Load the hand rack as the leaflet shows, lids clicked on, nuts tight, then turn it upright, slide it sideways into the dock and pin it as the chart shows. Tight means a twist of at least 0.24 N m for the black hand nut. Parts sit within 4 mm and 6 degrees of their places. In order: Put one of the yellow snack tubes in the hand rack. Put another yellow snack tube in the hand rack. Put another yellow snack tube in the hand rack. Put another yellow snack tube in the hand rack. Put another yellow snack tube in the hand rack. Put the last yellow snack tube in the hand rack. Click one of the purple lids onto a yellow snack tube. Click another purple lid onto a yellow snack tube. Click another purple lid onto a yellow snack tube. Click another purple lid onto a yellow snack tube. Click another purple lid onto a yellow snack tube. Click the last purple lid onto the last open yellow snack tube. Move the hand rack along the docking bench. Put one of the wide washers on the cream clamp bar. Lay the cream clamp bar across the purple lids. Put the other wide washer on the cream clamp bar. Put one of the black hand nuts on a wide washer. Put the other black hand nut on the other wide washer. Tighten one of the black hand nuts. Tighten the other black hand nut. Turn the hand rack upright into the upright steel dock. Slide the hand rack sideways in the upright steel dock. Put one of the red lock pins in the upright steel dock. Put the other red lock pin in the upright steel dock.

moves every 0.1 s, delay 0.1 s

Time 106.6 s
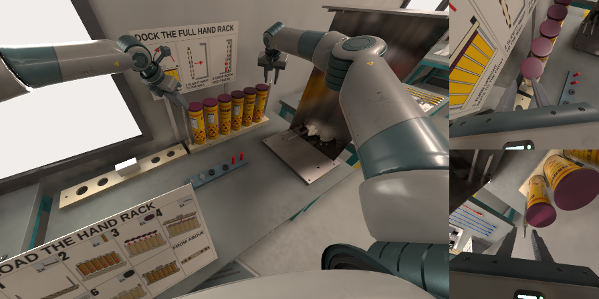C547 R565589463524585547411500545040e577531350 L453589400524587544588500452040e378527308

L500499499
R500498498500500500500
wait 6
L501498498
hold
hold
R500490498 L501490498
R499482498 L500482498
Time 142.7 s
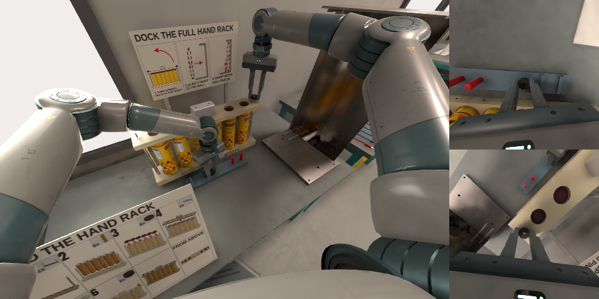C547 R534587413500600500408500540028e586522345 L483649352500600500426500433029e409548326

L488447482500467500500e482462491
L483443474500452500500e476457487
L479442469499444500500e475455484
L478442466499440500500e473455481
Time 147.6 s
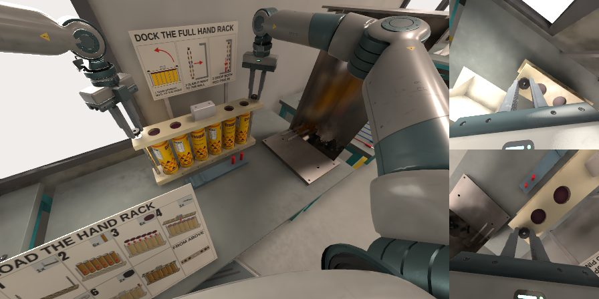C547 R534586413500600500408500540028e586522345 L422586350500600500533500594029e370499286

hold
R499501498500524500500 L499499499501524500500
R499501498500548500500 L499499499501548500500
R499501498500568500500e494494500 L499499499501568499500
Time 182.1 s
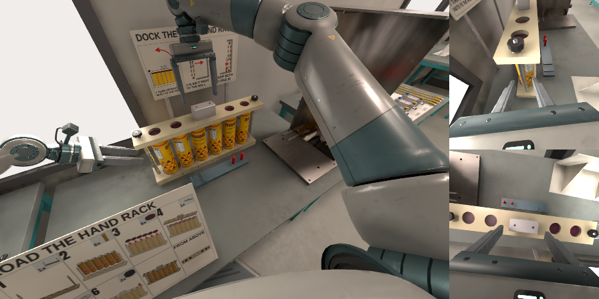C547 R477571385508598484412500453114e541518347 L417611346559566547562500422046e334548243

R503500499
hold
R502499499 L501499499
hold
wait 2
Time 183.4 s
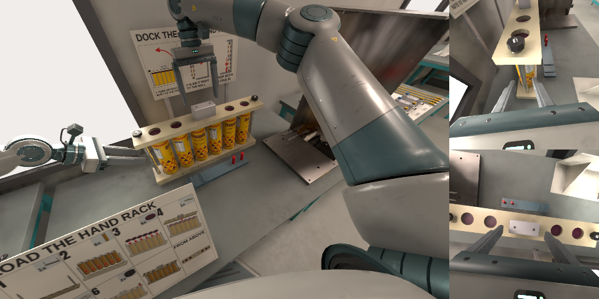C547 R478575383509598485412500452114e543518348 L419613347558566548564500423046e334548245

R505533493 L516517513
R504529494 L515515511
R503519495 L510509506
R502509497 L506504503
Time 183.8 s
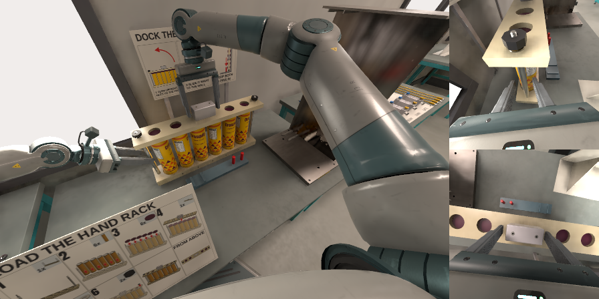C547 R479586381509598485413500451114e547524350 L423619351558566548564500423046e336549252

hold
hold
hold
R501499499500500500460 L502499499500500500460
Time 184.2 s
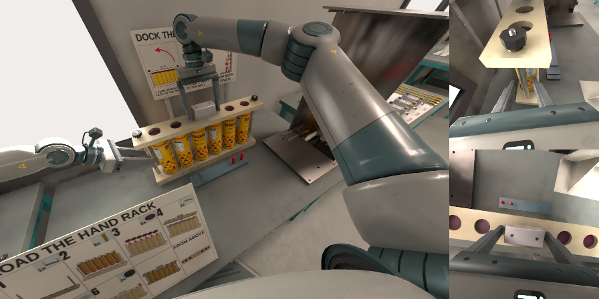C547 R479587381509598485413500451114e548525350 L424620352558566548564500423046e337550254

R501499499500500500460 L502499499500500500460
R501499499500500500460 L502499499500500500469
R502499498500500500490
R502499498500500500490
R502499498500500500490
hold
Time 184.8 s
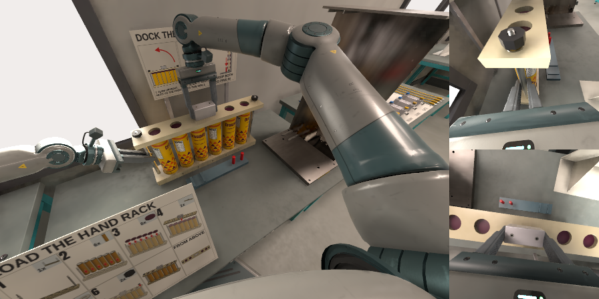C547 R479587381509598485413500451090e548525350 L424620352558566548564500423016e337550254

hold
R501491498 L501490499
R501482498 L499480499
R499470496499501502500 L495465497499501502500e498485493
R496460493499502504500 L489451495499502504500e498480490
R492455488498503506500 L483441493498503506500e499476490
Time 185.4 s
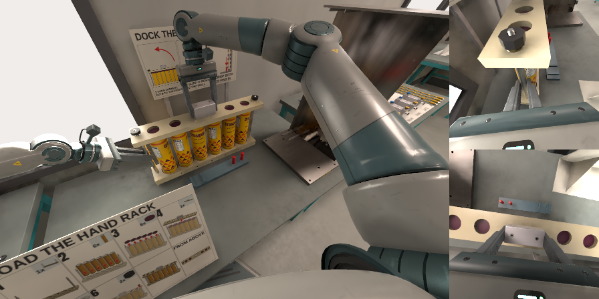C547 R479585380507598483412498452090e549524349 L423616351557568547564500423016e337548252

R489449487498503507500 L477437492498504507500e499478489
R485450487497504508500 L473435494497504508500e501476493
R484451490497504509500 L471435497497505509500e503475499
R486455492497506510500 L472436502497506510500e506472507
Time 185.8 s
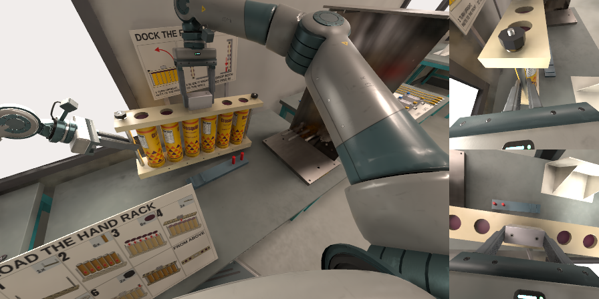C547 R475573377497598479411488457090e550520349 L416598349553574541560502420016e336540249

R490459493497507512500 L474436508497507512500
R493461494497508513500 L477435512497508513500
R494462495497509513500 L478434515497509513500
R493462495497509513500 L479434516497509513500
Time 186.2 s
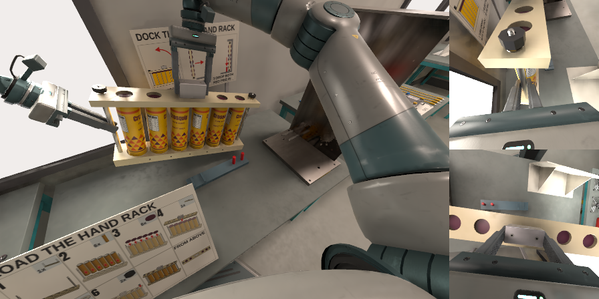C547 R470561375483595475410475465090e553517348 L407578352546582533552505415016e339530252

R491462495497509513500 L479433516497509513500e525460534
R491463495497509513500 L481433517497509513500e530456536
R492465494497509514500 L484433518497509514500
R495470494497509515500e523504500 L489434519497509515500
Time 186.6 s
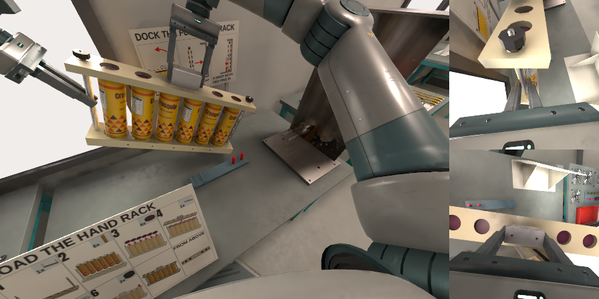C547 R467551374467591474411461477090e558516347 L399557357537590524541508409016e346518262

R499476494497509517500e531509501 L495437519498509517500
R503484494498508518500e538518502 L503441516498508518500
R507491493499507519500e545524501 L510445513499507519500
R509498492499506520500e547531501 L517451510499506520500
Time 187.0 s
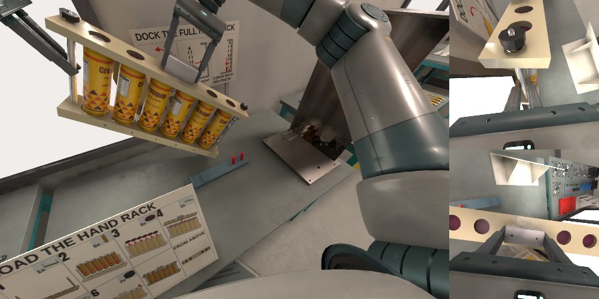C547 R465545373448582476418444489090e569519347 L395538364523596517529510405016e359503274

R510503492499506520500e547535499 L521455509500506521500
R511507491499505520500e546539497 L526460508500506521500
R511509491499505520500e544543495 L529463508500506520500
R510510489499505520500e543542492 L532464506500506520500
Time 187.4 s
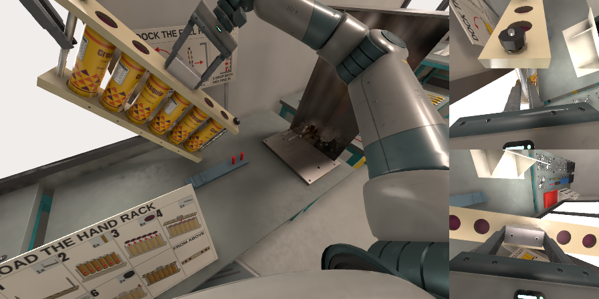C547 R466547371428567480432426496090e586530347 L400524368502599515518515403016e374491282

R509509487499505520500 L533465504500506520500e560466515
R507508485500505519500 L535465501501506520500e560464508
R506507483501505519500 L536465498502507520500e561463502
R504506482502506519500 L537466496503508520500e556468499
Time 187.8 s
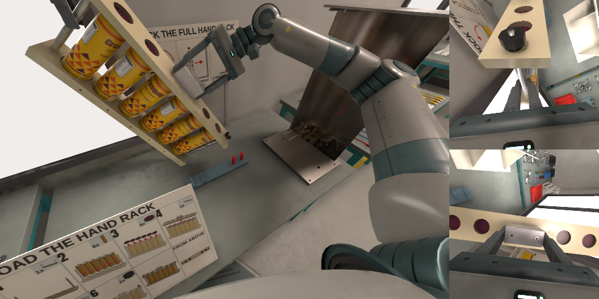C547 R469552368414548486451413501090e602543343 L410515370480597515507516402016e391480286

R502507481503507519500 L538468493503508520500
R499507480503508519500 L539470492504508520500
R498506480503508519500 L540471490504508520500
R496505479503507519500 L540473487504508520500
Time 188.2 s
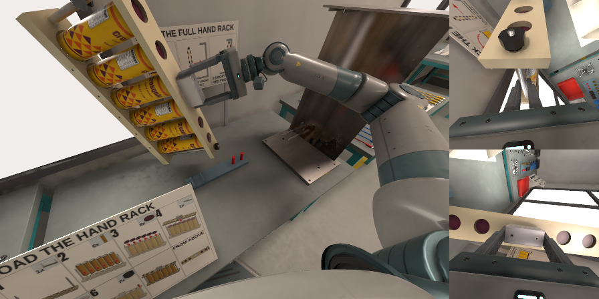C547 R470555363404528495472404502090e612555337 L421506369461590520493519402016e407470284

R495503479503507518500 L539475486504508519500
R494502481503506516500 L534478486503507516500
R494499484502505513500 L528482487503506513500
R494498488 L518487490
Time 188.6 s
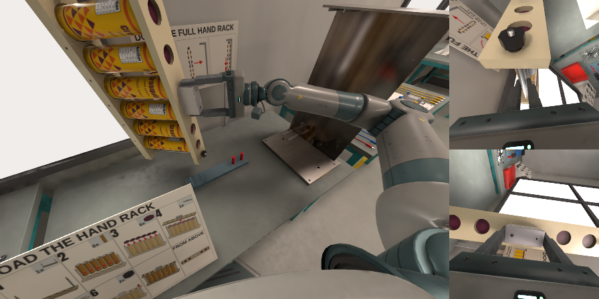C547 R469558357400506506494400501090e619562333 L433499366444578528479519404016e420464281

hold
L505493496501501502500
hold
hold
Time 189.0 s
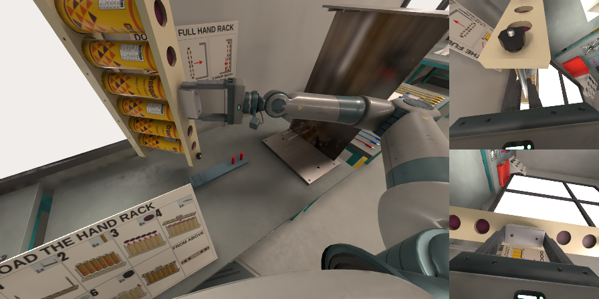C547 R469559356400502507498400501090e619560332 L436498365441575529476518405016e421463281

hold
B499497498
B497489490
B494477478
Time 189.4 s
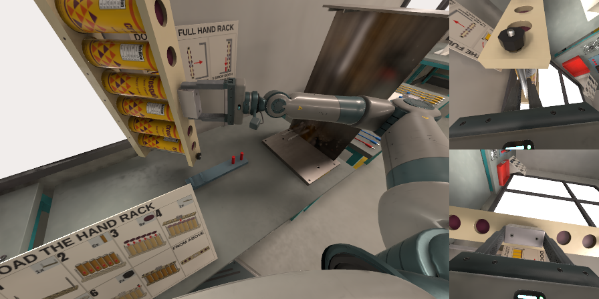C547 R469559355400502507498400501090e620560332 L436498365441575529476518405016e422463281

B490465466
L515492497 B486454456
B483446448
B481440442
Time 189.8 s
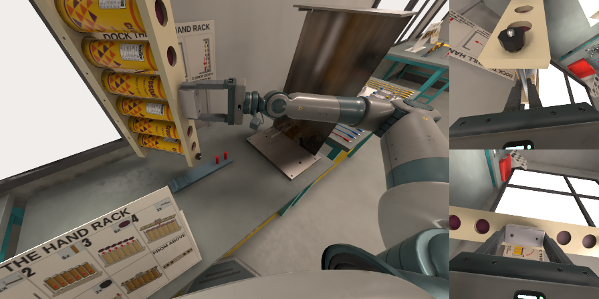C547 R470559355400502507498400501090e622561332 L436498365441575529476518405016e424463280

B480436439
R494495495501499501500 B479435438
B479437439
B481441442
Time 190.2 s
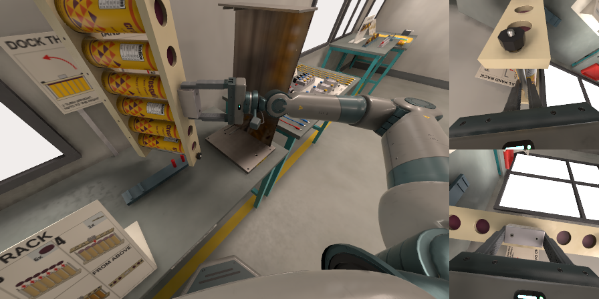C547 R469559355400502507498400501090e620560332 L436497365441575529476519405016e421463280

B484448448
R491496495 B487456457
B490467468
B494478479
